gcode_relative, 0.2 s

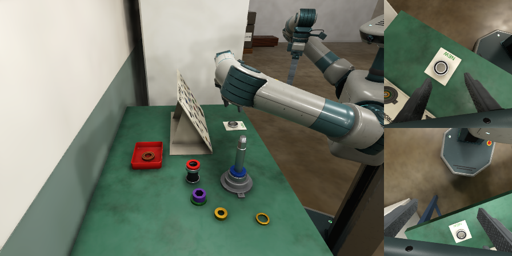R 339 -157 273, 0 0 -100, 0 100 0, 128. L 561 5 144, -13 -37 -92, -95 33 1, 70. Base. Camera 321 998 616, 36 -78 -51, -90 -43 1

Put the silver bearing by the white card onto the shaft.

T1 G91 G1 X0.2 Y-0.3 Z-0.1
T2 G91 G1 X5.2 Y-25.3 Z-30.0 A0.2 B-0.3 C-2.8 S69.7
